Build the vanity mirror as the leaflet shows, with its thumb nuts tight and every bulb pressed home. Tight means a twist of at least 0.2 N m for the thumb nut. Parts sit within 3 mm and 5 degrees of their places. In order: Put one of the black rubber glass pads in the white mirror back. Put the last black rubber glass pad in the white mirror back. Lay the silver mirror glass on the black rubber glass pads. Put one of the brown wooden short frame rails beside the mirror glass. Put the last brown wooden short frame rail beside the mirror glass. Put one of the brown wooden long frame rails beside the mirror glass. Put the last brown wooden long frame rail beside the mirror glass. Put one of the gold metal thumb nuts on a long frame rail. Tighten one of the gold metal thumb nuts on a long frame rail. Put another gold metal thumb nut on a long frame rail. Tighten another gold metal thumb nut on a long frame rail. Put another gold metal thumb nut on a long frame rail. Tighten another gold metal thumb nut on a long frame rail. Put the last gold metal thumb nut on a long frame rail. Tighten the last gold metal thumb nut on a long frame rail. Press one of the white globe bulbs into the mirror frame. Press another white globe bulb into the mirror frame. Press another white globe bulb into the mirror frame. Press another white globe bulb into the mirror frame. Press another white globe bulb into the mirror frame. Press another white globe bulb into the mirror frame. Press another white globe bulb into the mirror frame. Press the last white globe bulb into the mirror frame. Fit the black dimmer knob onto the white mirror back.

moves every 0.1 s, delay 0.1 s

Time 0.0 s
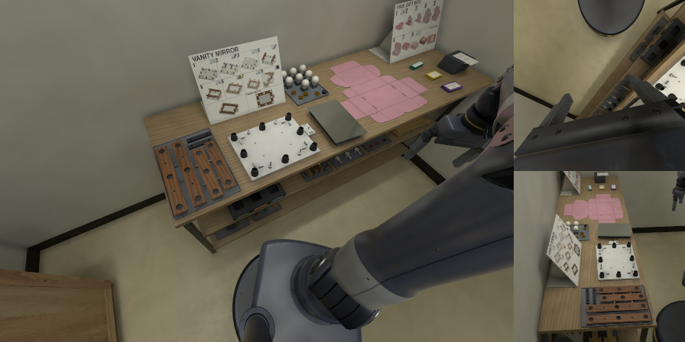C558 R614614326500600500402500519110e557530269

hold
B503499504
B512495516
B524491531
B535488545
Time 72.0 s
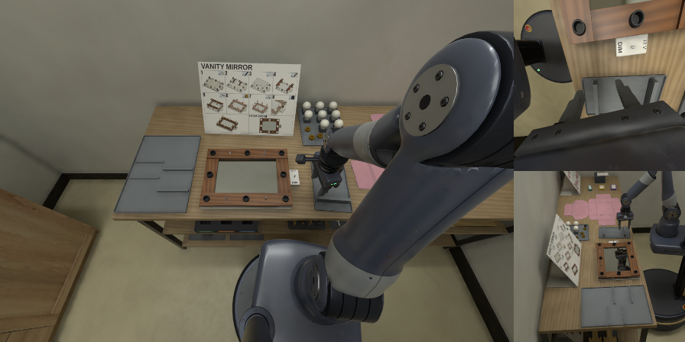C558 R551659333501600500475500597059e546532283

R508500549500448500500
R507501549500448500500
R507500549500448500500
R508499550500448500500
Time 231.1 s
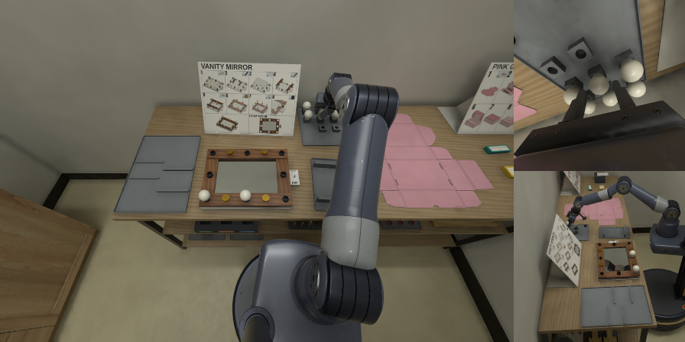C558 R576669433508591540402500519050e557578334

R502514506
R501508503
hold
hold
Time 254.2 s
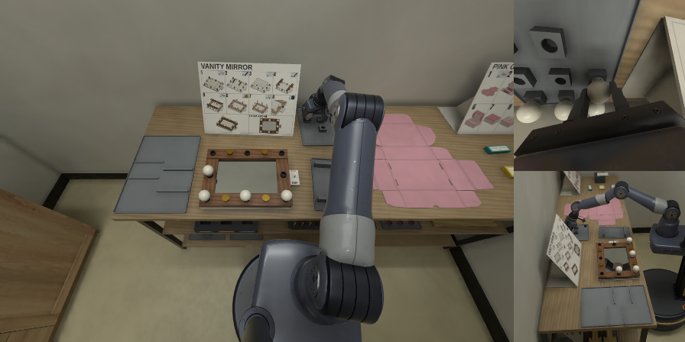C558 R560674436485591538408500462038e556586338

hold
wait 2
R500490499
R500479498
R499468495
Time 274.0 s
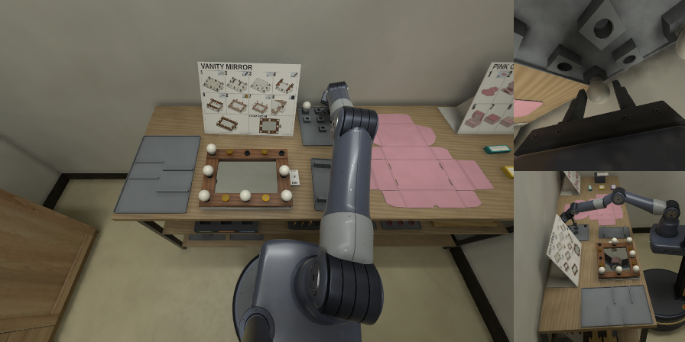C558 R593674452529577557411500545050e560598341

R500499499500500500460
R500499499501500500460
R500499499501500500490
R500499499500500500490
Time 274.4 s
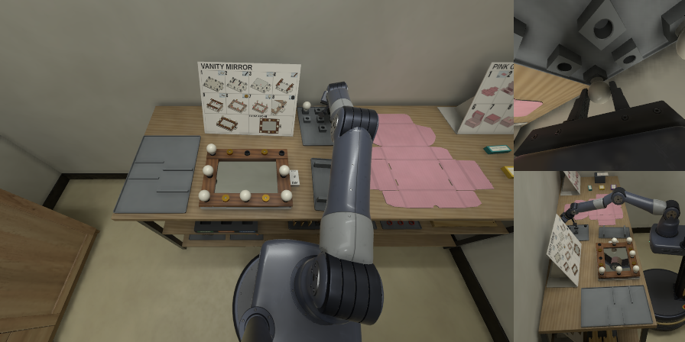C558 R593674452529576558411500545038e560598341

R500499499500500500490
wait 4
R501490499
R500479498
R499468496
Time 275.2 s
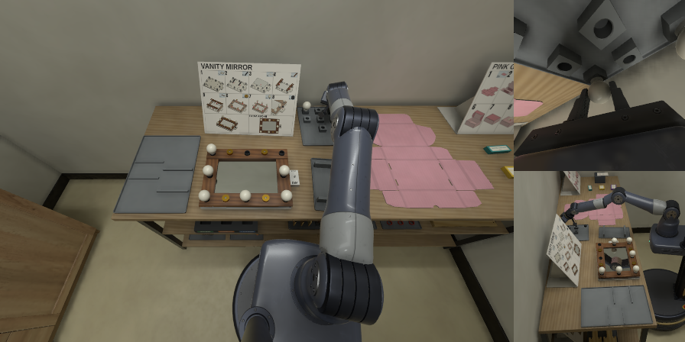C558 R593673452529576558411500545038e560597340

R497461494
R490452490
R481450484
R467465475
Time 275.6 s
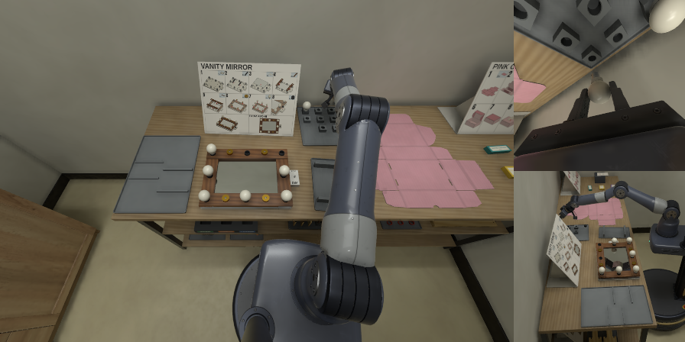C558 R591656449529576558411500545038e558584336

R455483468
R448494465
R447498464
R448499463
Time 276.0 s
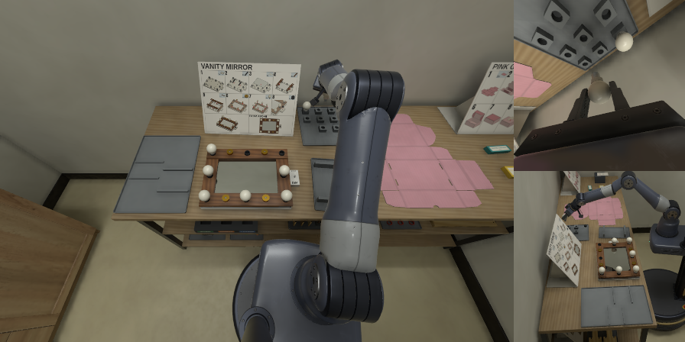C558 R573646437529576558411500545038e549565327

R449498463
R451498464
R450500464
R449501463
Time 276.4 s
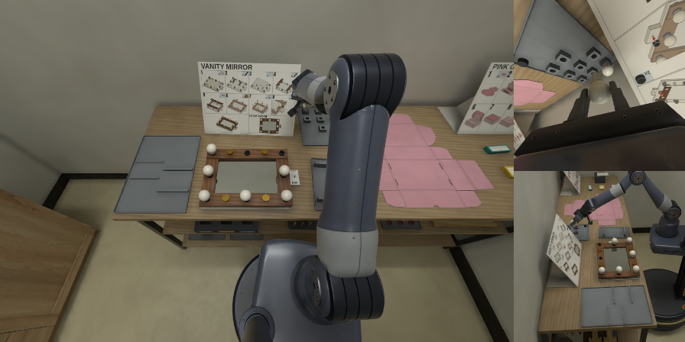C558 R551645421529576558411500545038e538553317

R449501462
R449500462
R449499462
R450500463
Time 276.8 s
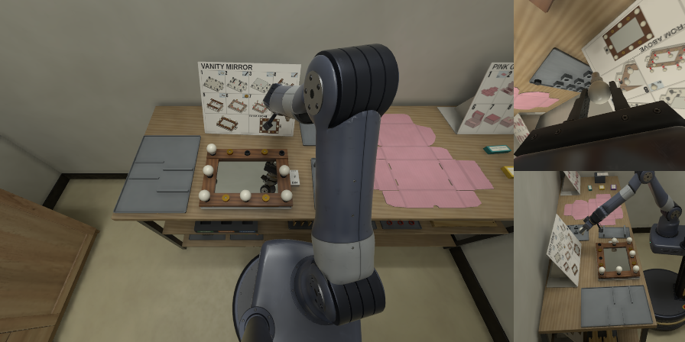C558 R528646405529576558411500545038e528547308

R451501463
R451503463
R452507464
R458520470
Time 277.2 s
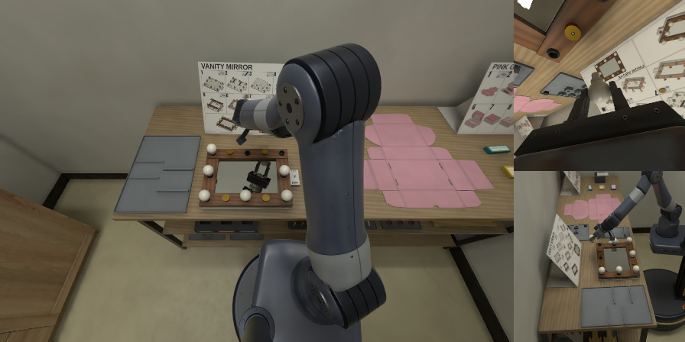C558 R506646388529576558411500545038e518544300

R467532478
R479531487
R488523492
R495512496
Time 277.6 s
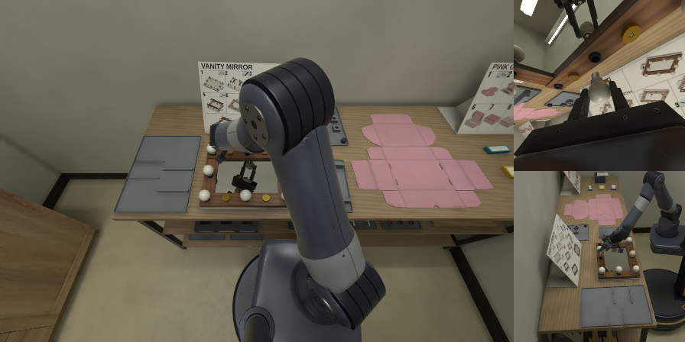C558 R491658378530576558411500545038e507549300

hold
hold
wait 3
R502500500
hold
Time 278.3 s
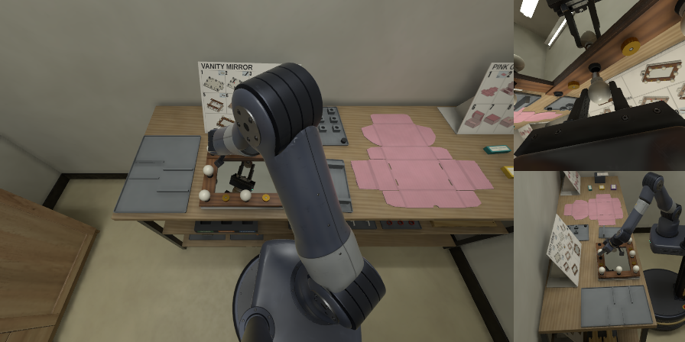C558 R489661377529576558411500545038e505550301

hold
hold
R500502500501500501500
R499505500502499502500
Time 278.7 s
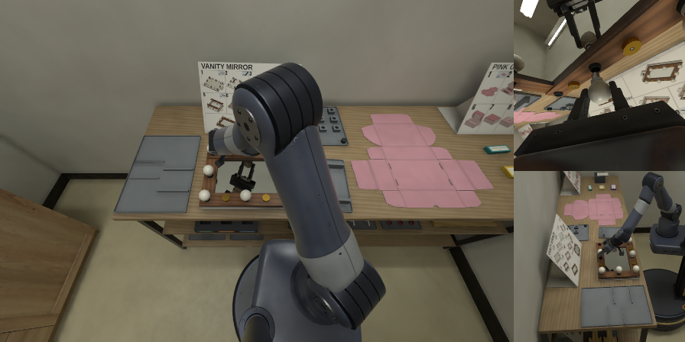C558 R489661378529576558411500545038e505551302

R500507500
R501506500
R500507499
R500509499
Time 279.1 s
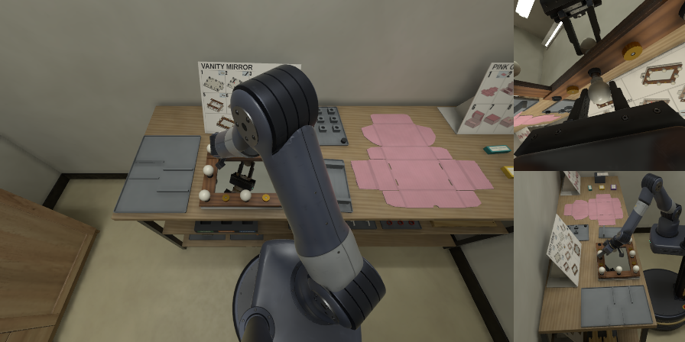C558 R489664378528576559410498545038e505552303

R501510499
R501508499
R501506499
hold
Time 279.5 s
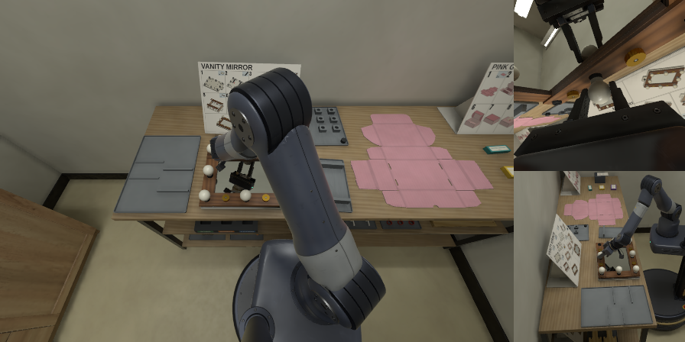C558 R489667378528575560410497545038e503554305

R501505499
R501503499
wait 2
R501503499499500501519
hold
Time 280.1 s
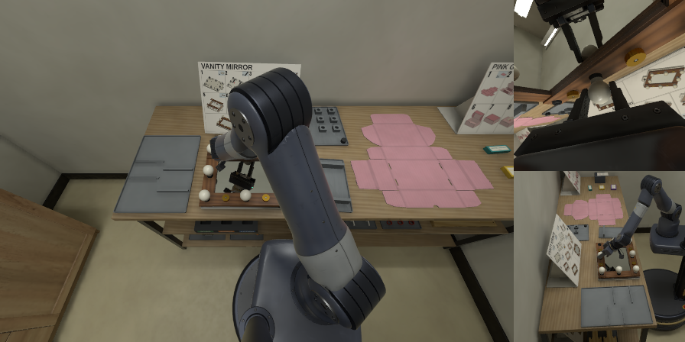C558 R489667378528575560410498545038e503554304

hold
hold
hold
hold
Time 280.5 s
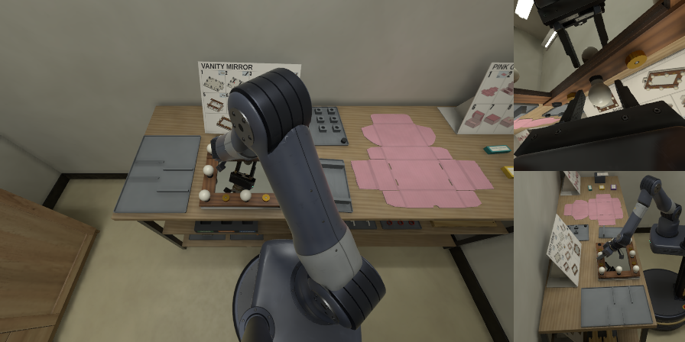C558 R489668378527576559411497545057e503554305

R500493499
R500481499
R500465500
R500450500
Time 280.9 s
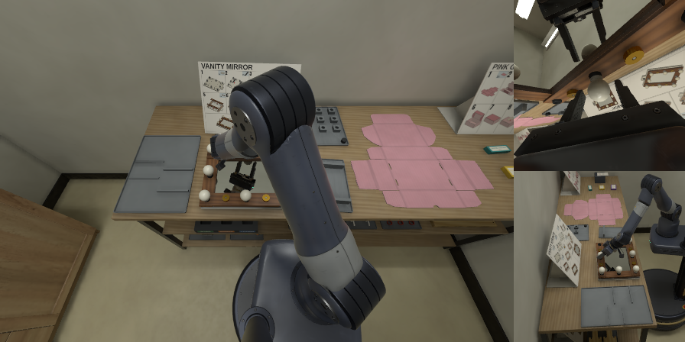C558 R489664378527576559411497545057e505552303

R501440500
R501437500
R508443507498499500500
R521459516494495500500
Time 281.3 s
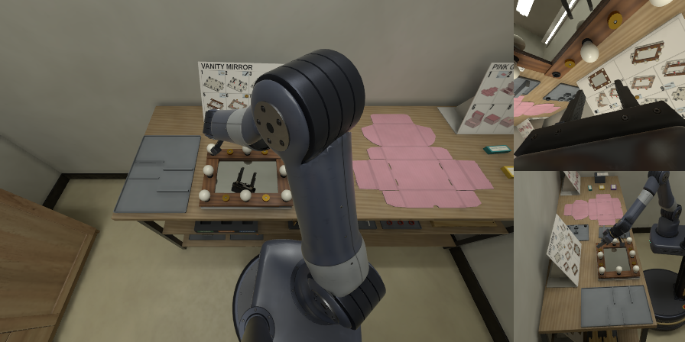C558 R489640378527576559410497544057e513541292

R533478527490492501500
R543492535487489502500
R547500539486488503500
R547502538486488503500
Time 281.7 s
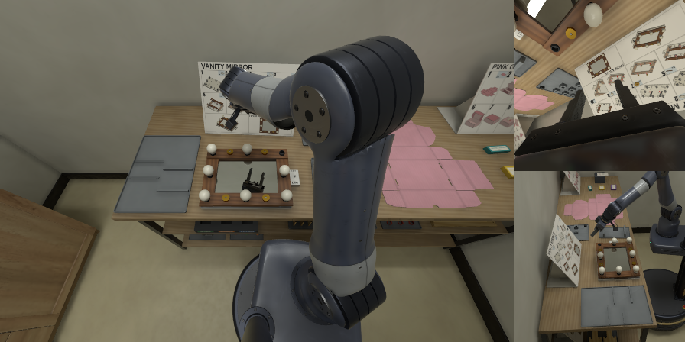C558 R502628389519584550406501534057e523539293

R546502537488487502500
R547501537491486502500
R548500539497485502500
R547499541504484502500
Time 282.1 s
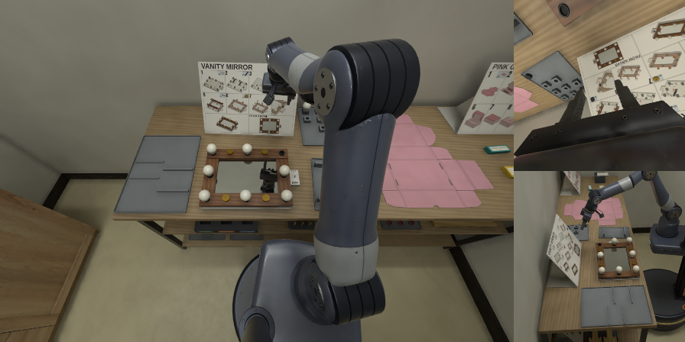C558 R522629406507593536401502515057e533545307

R546498542510483502493
R548498543515482502500
R548498543517482503500
R546496543517482503500
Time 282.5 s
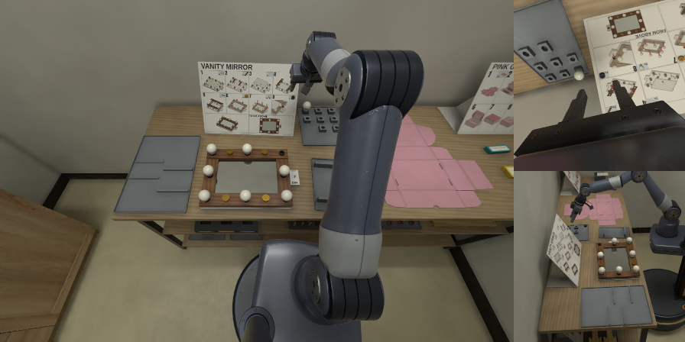C558 R543629425493588547401498489050e544553317

R542503540516483503500
R533517533514486502500
R522535523510491501500
R509550510505496501500
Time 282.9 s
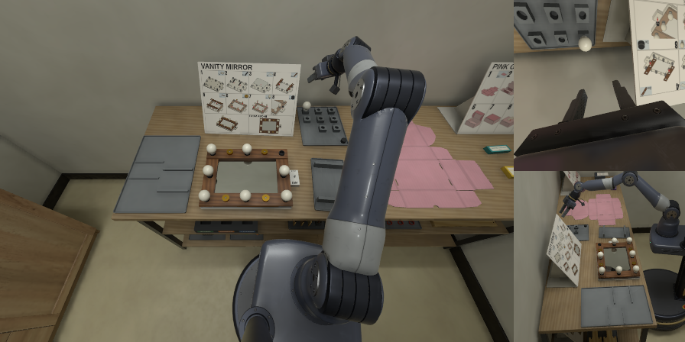C558 R560632443476575562406499465050e558566327

R501559502
R498560499
R498551499
R499535498
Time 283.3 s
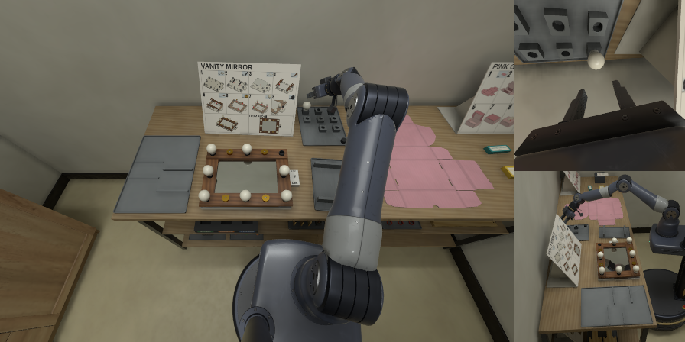C558 R563656446473572564408499461050e561578333

R499519498
hold
R500501499
hold
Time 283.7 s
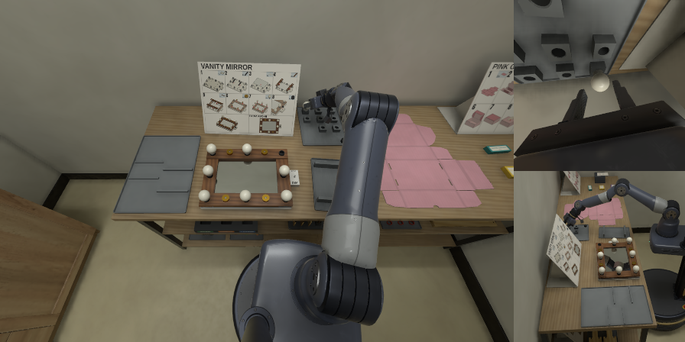C558 R562667446473572564408499462050e561584336

hold
hold
hold
R499498499
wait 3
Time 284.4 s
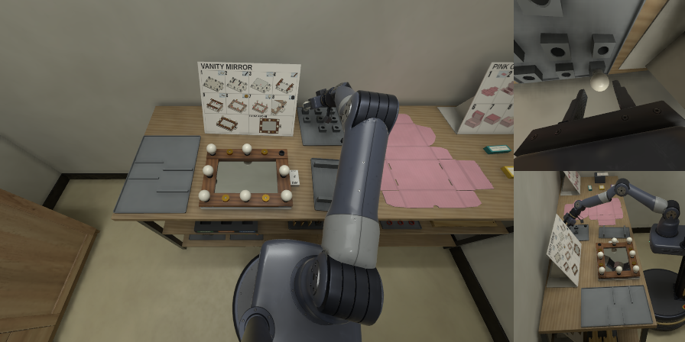C558 R562666446473572564408500462050e561583336

R496508505
R493516512500500499500
R493517513
R496512510
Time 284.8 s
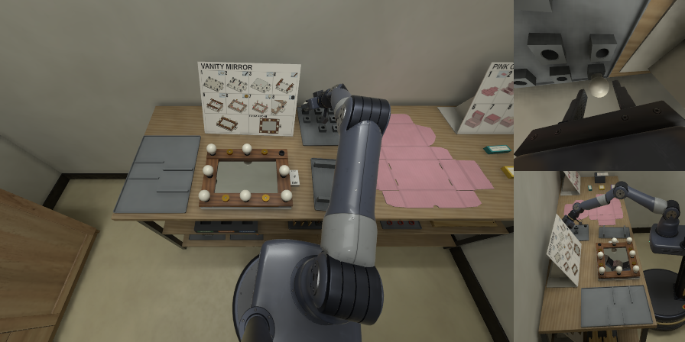C558 R560671449473572564408500461050e560588338

R498506505
R499502501
hold
R500499499500500500460
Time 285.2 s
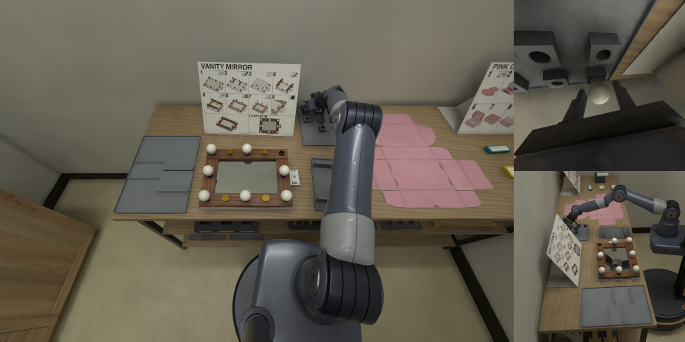C558 R559674452474572564408500461050e560593340

R500499499500500500460
R500499499500500500460
R500499499500500500460
hold
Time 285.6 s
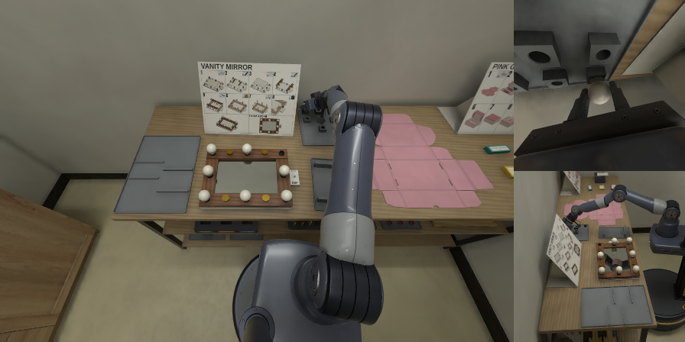C558 R559674452474572564408500462038e560594340

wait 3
R501490499
R501479499
R499468497
R498459496
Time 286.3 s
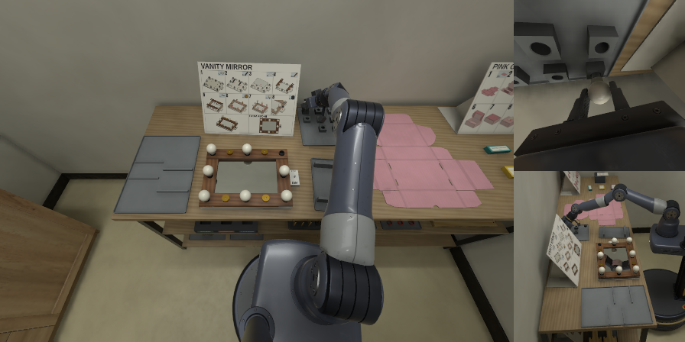C558 R559670452474572564408500462038e560591339

R497447495
R497440493
R497435492
R496437488500498500500
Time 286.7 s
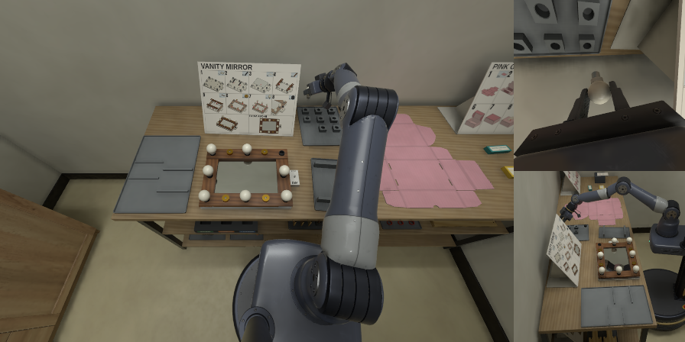C558 R558648450474572564408501462038e558577333

R488447476500489500500
R480460462500479500500
R473479450500471500500
R468493441500465501500
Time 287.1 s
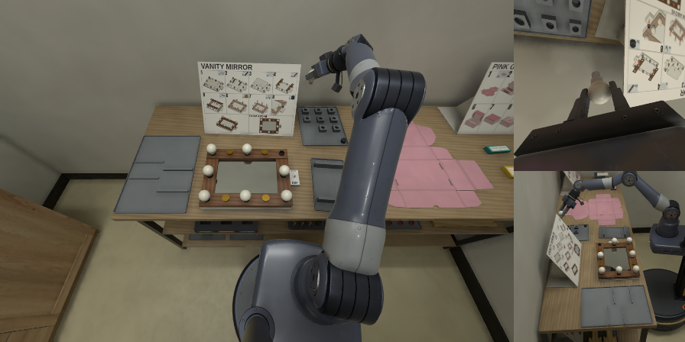C558 R553625440464572559415501448038e557563324

R468499438499463501500
R469498437499462500500
R469499437499462500500
R470503436500463500500
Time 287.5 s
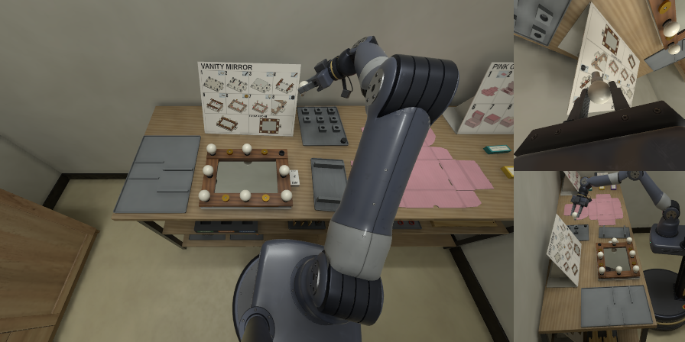C558 R539623414439572533453501412038e557554316

R473515440500468500500
R476529446499474500500
R482545460499484500500
R487556473
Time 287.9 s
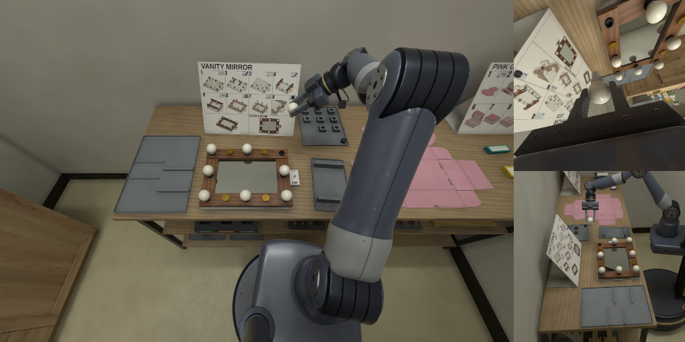C558 R528629389431573502499501400038e554550313

R492557481
R494554483500499500500
R496541486
R498525491
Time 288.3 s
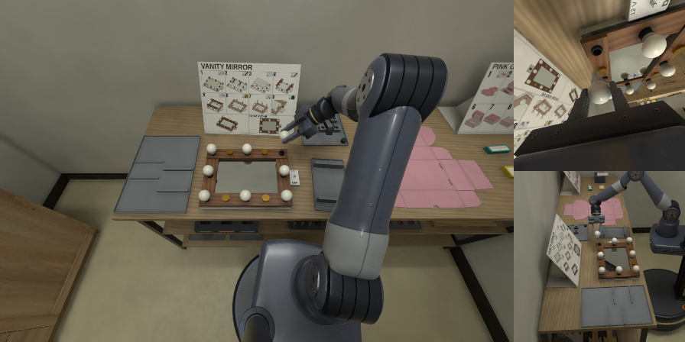C558 R523654379431572497505500400038e553555318

R499513494
hold
hold
hold
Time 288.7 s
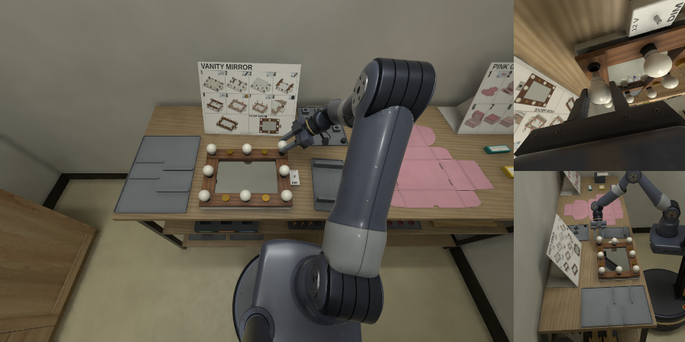C558 R522661376431573497505500400038e553558321

R501502500500500501500
R501506500500500502500
R501509499
R501510498
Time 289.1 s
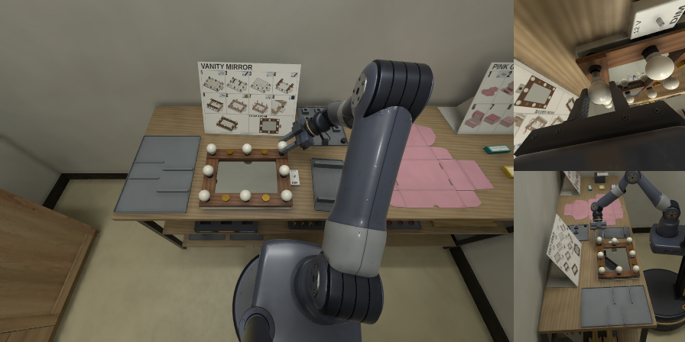C558 R522663377430571497505500400038e554559322

R500511498
R500511499
R500507499
hold
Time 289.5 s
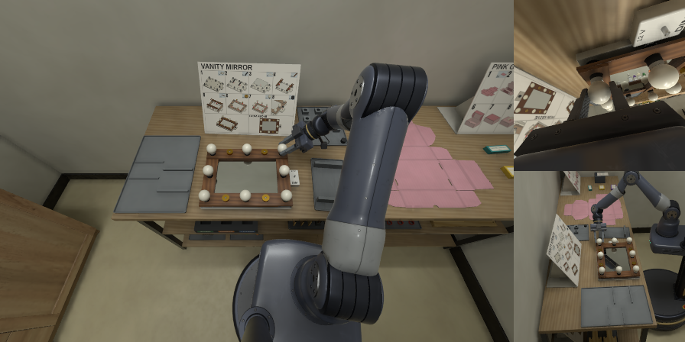C558 R523667377429571497505500400038e554561324

R499504499
R499503499
hold
hold
R499503499500500499519
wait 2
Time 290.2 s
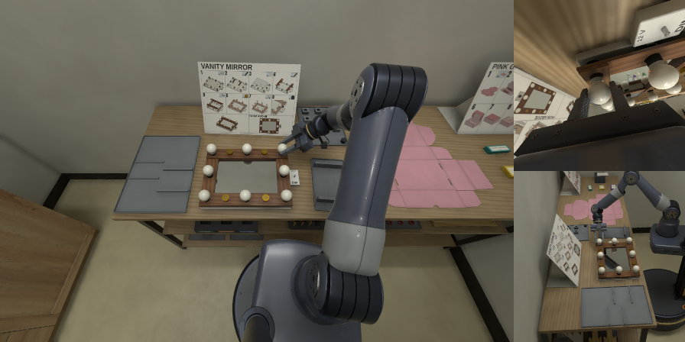C558 R523667377430571497505500400042e554562324

hold
hold
hold
R500493499
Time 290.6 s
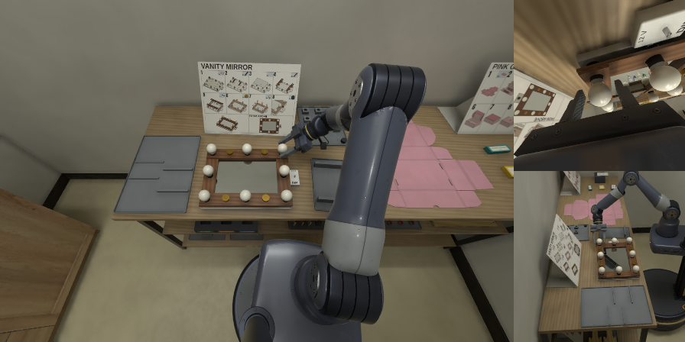C558 R522668377430571497505500400057e554562324

R500481498
R510473501500501497500
R528471507500501492500
R546479513500501487477
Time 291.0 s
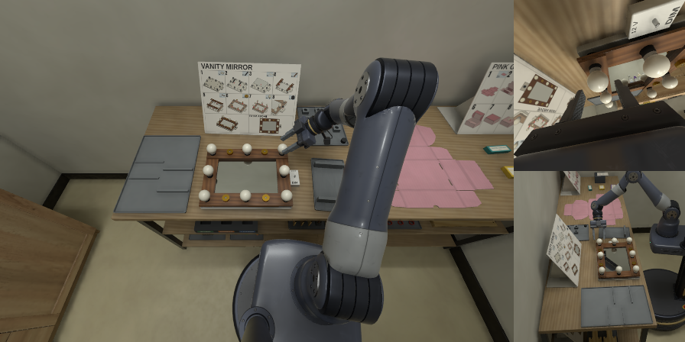C558 R526660377433574497504500400057e554558320

R560492518500502483500
R566502521500502481500
R567505521500502480500
R566504522500502480500
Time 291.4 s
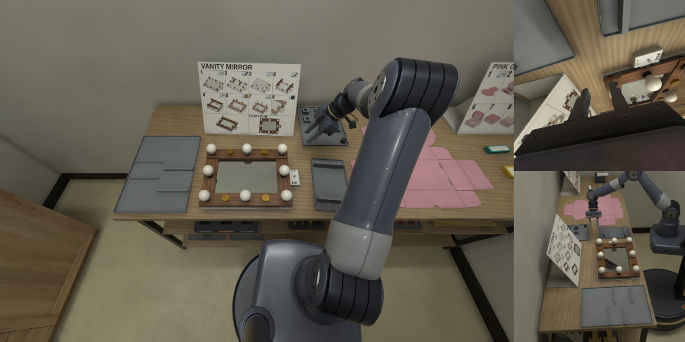C558 R552657386454589499502499400034e559557318

R567501524500503480500
R567501523500503480500
R568501520500502480500
R561509517500502481500
